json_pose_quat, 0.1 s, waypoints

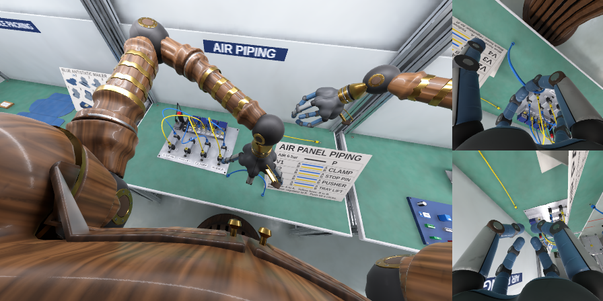R 665 -182 343, 15 52 -84, -44 80 41, 26, tips 0 -23 179, 23 0 179, 0 23 179, -23 0 178. L 366 -29 275, 0 -1 -100, -99 13 0, 0, tips 0 7 164, 116 0 177, 0 -9 164, -129 0 171. Base. Camera 102 15 874, 49 13 -86, 25 -97 0
{"right": {"position": [0.665, -0.182, 0.343], "rotation": [0.131, -0.199, 0.939, 0.249], "gripper": 0.026, "thumb": [0.000, -0.023, 0.179], "index": [0.023, 0.000, 0.179], "middle": [0.000, 0.023, 0.179], "ring": [-0.023, 0.000, 0.178]}, "left": {"position": [0.366, -0.029, 0.275], "rotation": [0.003, 0.660, -0.751, 0.001], "gripper": 0.000, "thumb": [0.000, 0.007, 0.164], "index": [0.116, 0.000, 0.177], "middle": [0.000, -0.009, 0.164], "ring": [-0.129, 0.000, 0.171]}, "base": [0.000, 0.000, 0.000]}

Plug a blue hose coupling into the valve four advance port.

{"right": {"gripper": 0.025, "thumb": [0.000, -0.023, 0.178], "middle": [0.000, 0.022, 0.178], "ring": [-0.023, 0.000, 0.179]}, "left": {"thumb": [0.000, -0.012, 0.146], "middle": [0.000, 0.019, 0.137], "ring": [-0.130, 0.000, 0.171]}}
